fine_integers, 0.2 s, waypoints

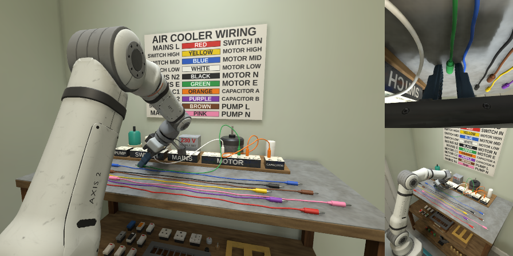R 587 130 19, 2 65 -76, -100 3 0, 17. Camera -55 -208 248, 97 22 -14, 22 -97 0
58725,13048,1854,-17801,18407,6517,1713

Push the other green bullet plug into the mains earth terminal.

58820,13032,1630,-17791,18407,6508,1712
